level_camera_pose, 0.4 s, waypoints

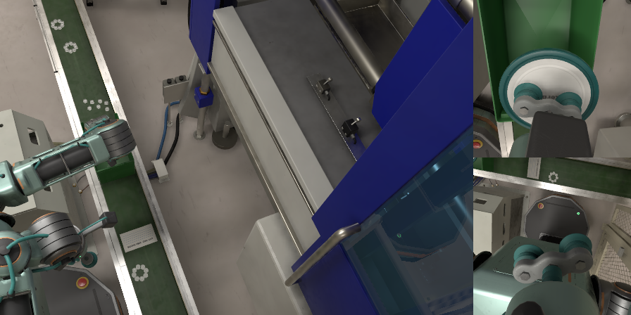R -196 936 258, 4 99 17, 74 8 -67, 40. L -282 1556 840, 6 94 33, 98 -12 18, 0. Camera 1723, 12 88 47, 99 -13 0
R451734315504599517574508433040 L429889460506594533598488518000

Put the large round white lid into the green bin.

R451734315504599516574508433040 L421890478494593535598499520000
